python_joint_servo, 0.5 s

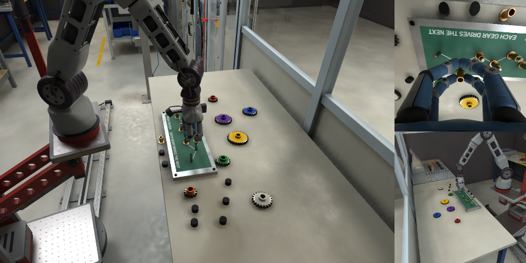R joints 33 25 121 0 34 -116, 658 -253 935, 0 0 -100, 13 99 0, 0, tips 19 -7 144, 18 5 143, -18 13 146, -18 -13 146. Torso joints 430. Base. Camera 358 -970 1548, 33 73 -60, 91 -41 0
arm.servo_j([0.581, 0.440, 2.109, 0.000, 0.592, -2.021])
arm.gripper.move(0.000)
arm.move_thumb(0.019, -0.007, 0.144)
arm.move_index(0.018, 0.005, 0.143)
arm.move_middle(-0.018, 0.013, 0.146)
arm.move_ring(-0.018, -0.013, 0.146)
torso.move(0.430)
base.move(0.000, 0.000, 0.000)

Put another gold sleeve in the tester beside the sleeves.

arm.servo_j([0.581, 0.470, 2.114, 0.000, 0.557, -2.020])
arm.move_thumb(0.019, -0.001, 0.141)
arm.move_index(0.018, -0.004, 0.138)
arm.move_middle(-0.018, -0.006, 0.137)
arm.move_ring(-0.018, 0.005, 0.138)
